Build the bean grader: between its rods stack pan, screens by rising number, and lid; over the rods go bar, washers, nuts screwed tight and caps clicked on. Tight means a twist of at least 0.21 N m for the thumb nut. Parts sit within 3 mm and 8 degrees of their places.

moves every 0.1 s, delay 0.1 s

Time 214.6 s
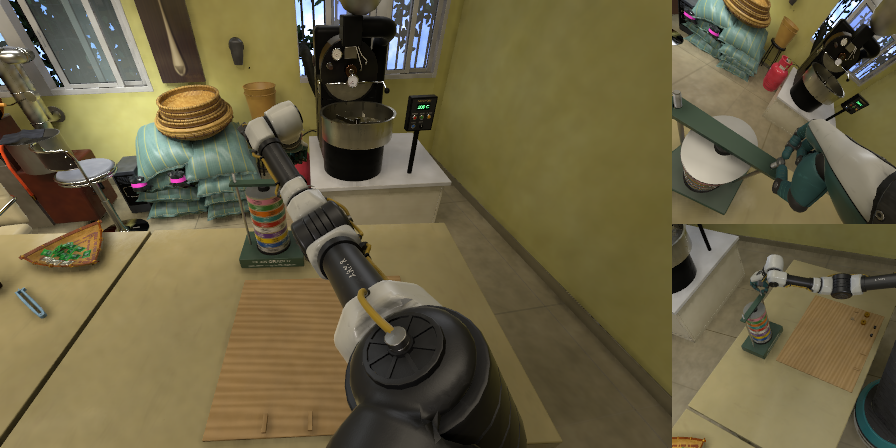C539 R465604442500600500496500600003t518533607i518557609m506545563r490542556l478542551e494581346 E438538

R501501498
R501505498
R501508498
R501508497
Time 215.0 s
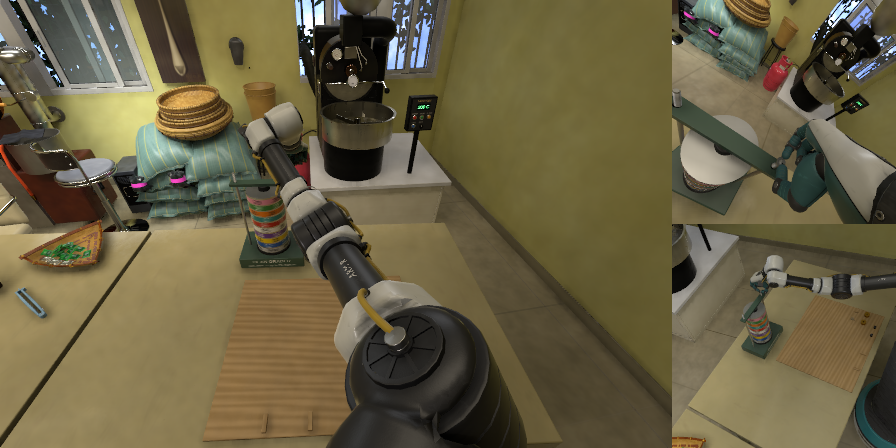C539 R465606442500600500496500600003t518533607i518557609m506545563r490542556l478542551e495582346 E438538

R500508497
R500507498
R500504498
hold
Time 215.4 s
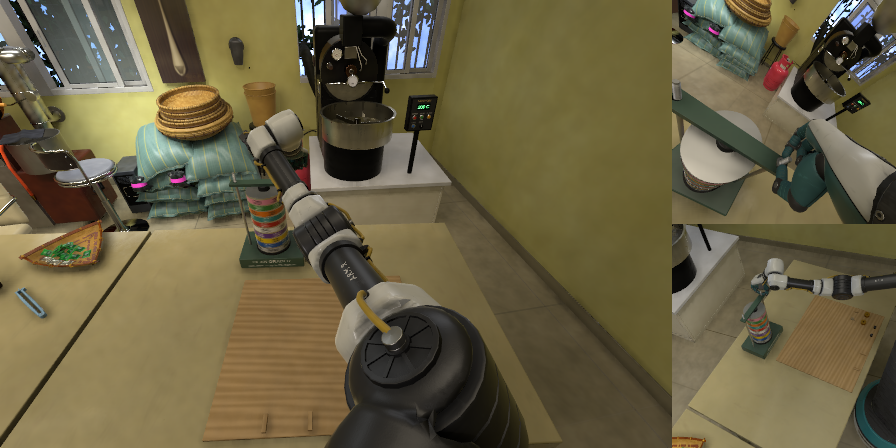C539 R465609442500600500496500600003t518533607i518557609m506545563r490542556l478542551e495584345 E438538

hold
hold
Rt500503498i501497498
R501497498t499500500i500499500
Rt500498500i500502500
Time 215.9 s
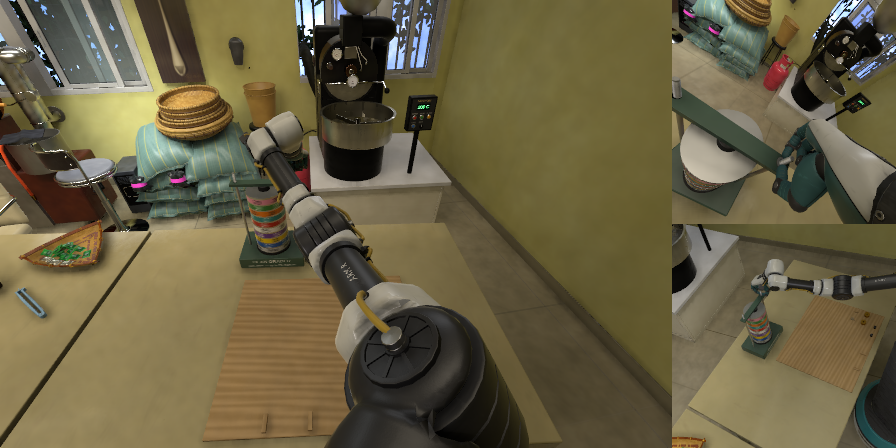C539 R465610442500600500496500600003t518533607i519557609m506545563r490542556l478542551e495584345 E438538

R501496498t500495500i499505500
R501488498t500491499i499512499m500499503r500499502l500499501
R501477497t500495499i499509499m500500506r500497503l501497503
R502462494500499500500m500500506r500498506l500499504
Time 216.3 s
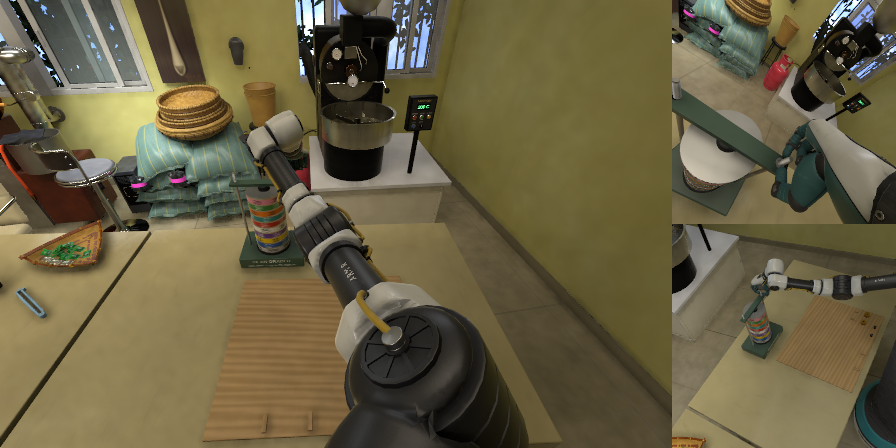C539 R465609442500600500496500600010t517528607i518562609m506545563r490542556l478542551e495584346 E438538

R502455488500497500500m500500506r500499504l500499503
R498465476500493500500m500499505r500500503l500501504
R493483464500488500500m500499505r500500502l501499504
R488503457500484500500r500500502l501499504
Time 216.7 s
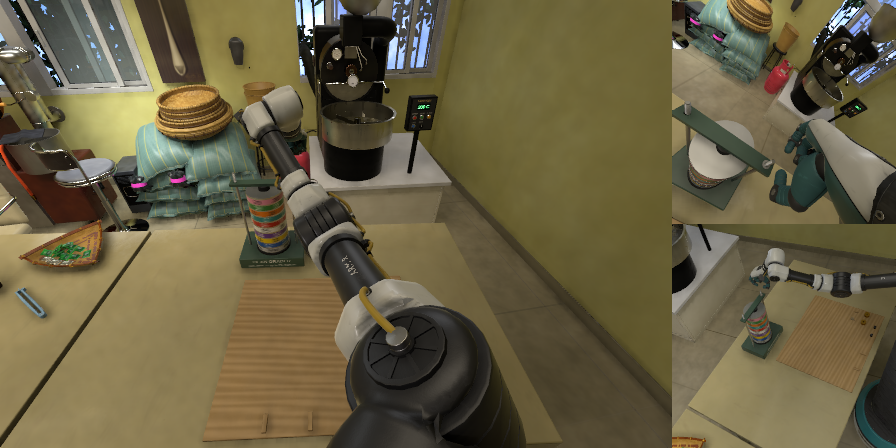C539 R465595438500600500491500600015t517526606i517568608m506544571r490540561l478540555e497581347 E438538

R483516454500481500500r500500502
R480526453499480500500r500500502
R479530453499480500500r500500502
R479532453499480500500r500500502
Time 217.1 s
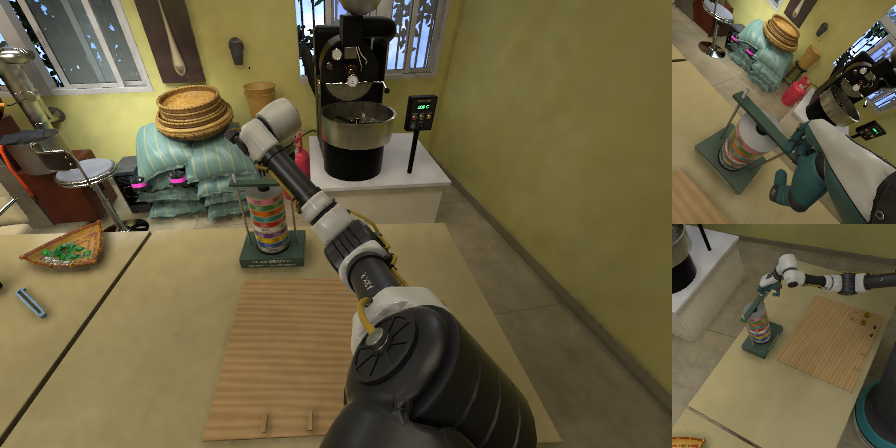C539 R459599422501600501468499595015t517526606i517568608m506543574r490540564l479539559e511593344 E438538

R480532454499480500500
R482533456499480501500
R486534457499480501500
R490536457499480500500
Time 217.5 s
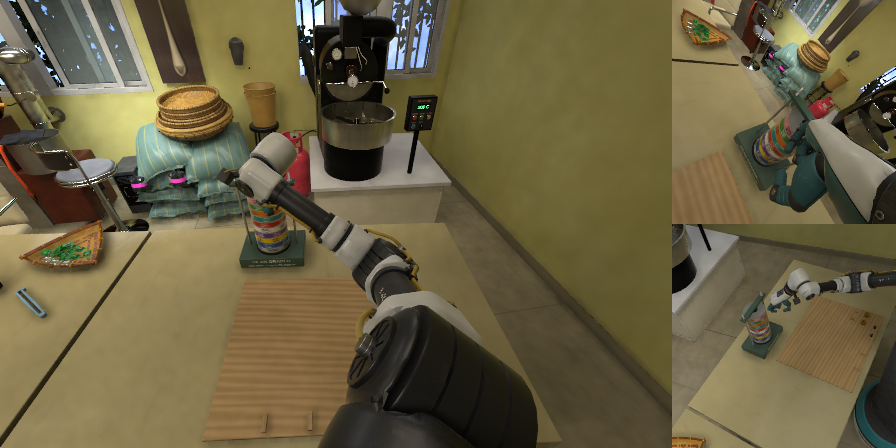C538 R451612404501600502444499583015t517526606i517568608m506543574r490540566l479539559e524599340 E438538

R493537458499480500500
R498539459499480500500
R502540460499480500500
R506540461499480501500
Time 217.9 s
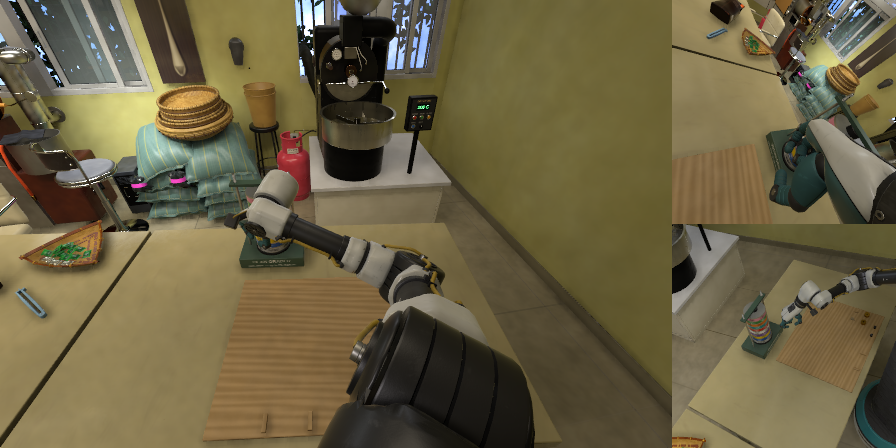C538 R448628388501600501423500564015t517526606i517568608m506543574r490540566l479539559e536602336 E438538

R507540462499480501500
R508540462500480500500
R508540463500480500500
R508540462500480500500
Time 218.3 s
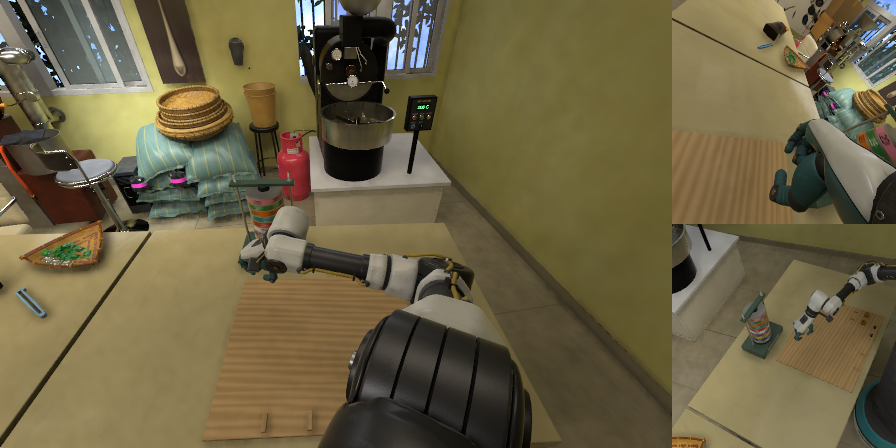C538 R451642375500600501410500544015t517526606i517568608m506543574r490540566l479539559e547602332 E438538

R508540462499480500500
R508540463499481500500
R507538464500481500500
R505532470500484500500
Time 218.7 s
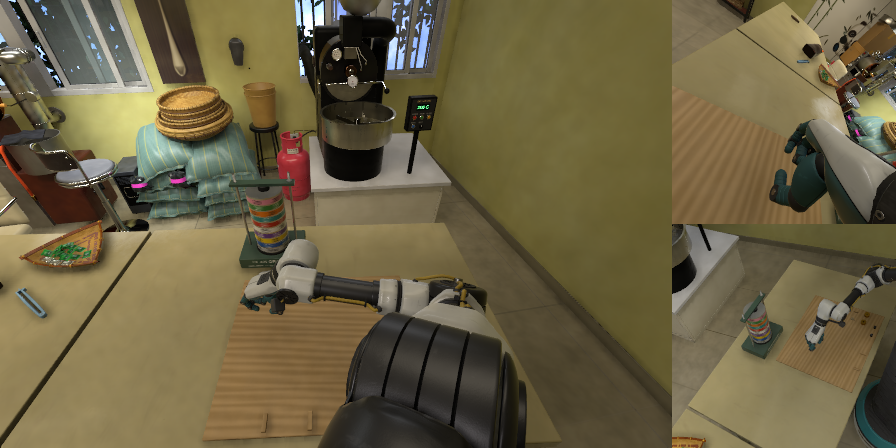C538 R455660358500600501401500514015t517526606i517568608m506543574r490540566l479539559e552608324 E438538

R503522478500488500500
R502512487
hold
R500500498500499500500
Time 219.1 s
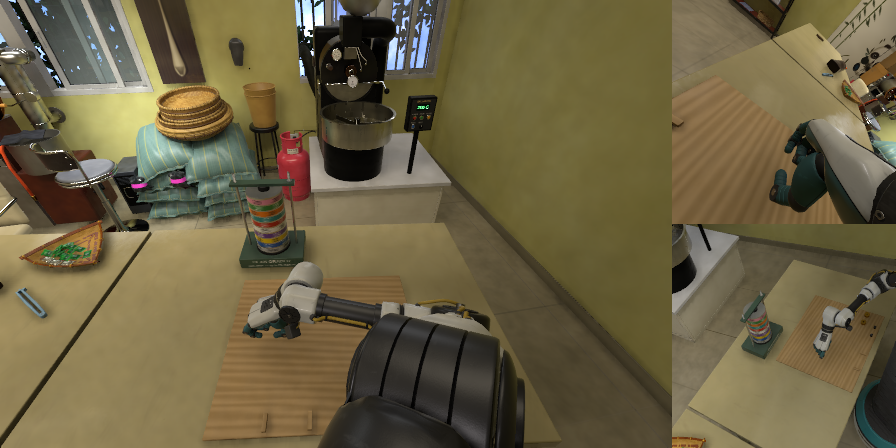C538 R457671349500600501400500497015t517526606i517568608m506543574r490540566l479539559e552614317 E438538

hold
hold
B499500500
B496498500
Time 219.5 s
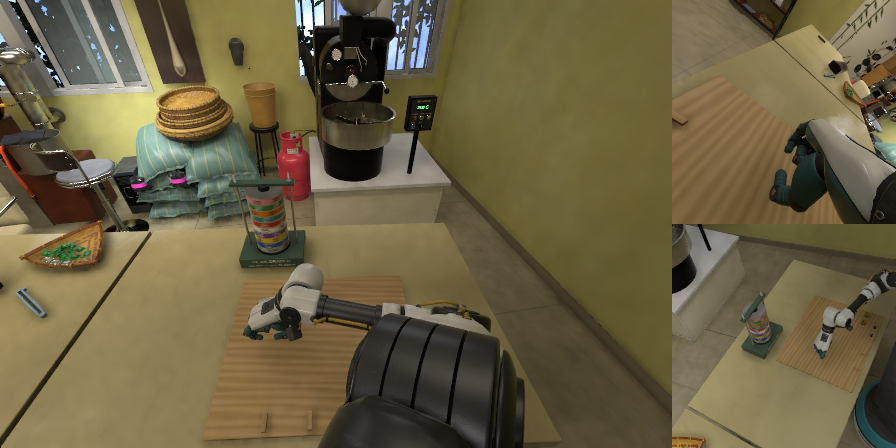C538 R457671349500600501400500496015t517526606i517568608m506543574r490540566l479539559e552614317 E438538

B490495500
B483492500
B477490500
B472488500
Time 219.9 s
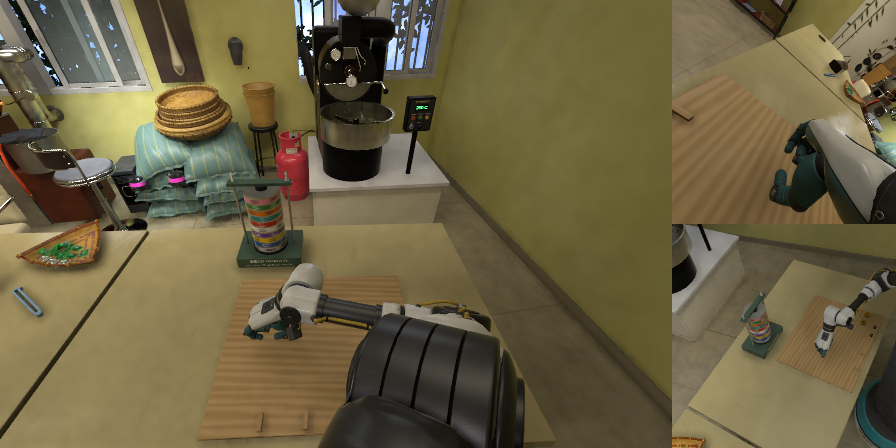C538 R458671349500600501400500496015t517526606i517568608m506543574r490540566l479539559e554614317 E438538

B467485500
B463483500
B459481500
B456480500
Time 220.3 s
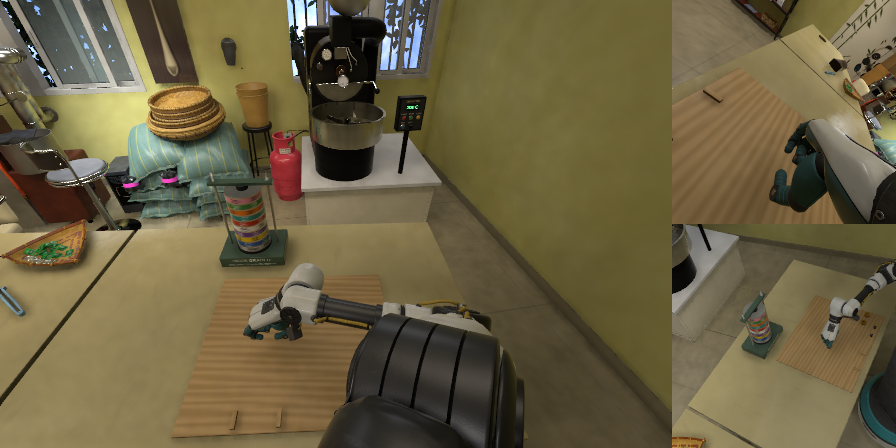C538 R457671349500600501400500496015t517526606i517568608m506543574r490540566l479539559e553614317 E438538

B455480501
B455480501
B454480500
B455480500
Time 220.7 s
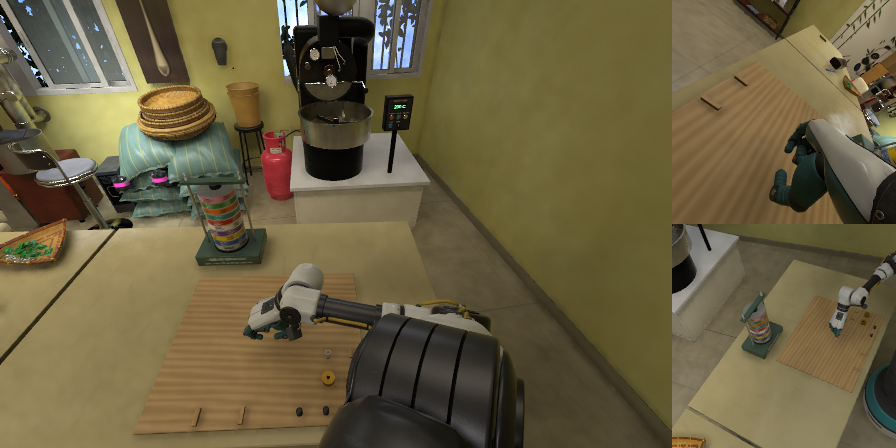C538 R457671349500600501400500496015t517526606i517568608m506543574r490540566l479539559e552614317 E438538

B457480500
B461482500
R498499500 B465484500
B469486500
